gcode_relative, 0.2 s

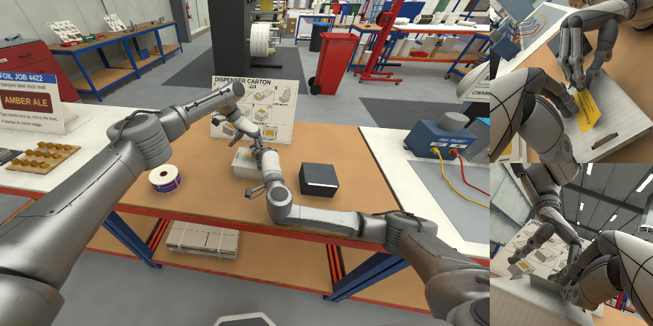R 662 -112 951, 81 14 -57, 59 -17 79, 0, tips 17 41 134, 25 55 135, 7 52 135, -11 47 61. L 720 -79 940, 0 0 -100, 33 94 0, 89, tips 6 31 123, 25 -73 134, 8 -75 135, -10 -56 129. Base. Camera 138 -9 1428, 72 -7 -69, -9 -100 0

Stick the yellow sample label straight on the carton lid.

T2 G91 G1 X-0.8 Y-2.1 Z5.8 A0.0 B0.0 C0.0 S89.7
T2 M100 (index) 0.3 1.4 0.7
T2 M100 (middle) -0.5 1.5 0.7
